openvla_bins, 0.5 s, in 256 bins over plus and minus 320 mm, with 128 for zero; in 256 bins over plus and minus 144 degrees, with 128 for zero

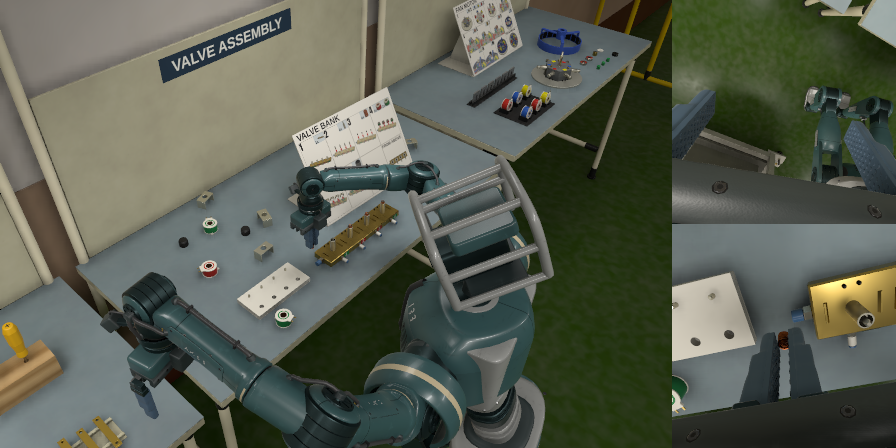R -67 50 1644, 0 75 66, 68 -48 56, 10. L -267 264 989, 0 75 66, 48 -58 66, 110. Base. Camera 2039, 0 -75 -66

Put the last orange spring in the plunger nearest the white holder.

148 117 142 128 128 128 16 128 128 128 128 128 128 255 128 128 128
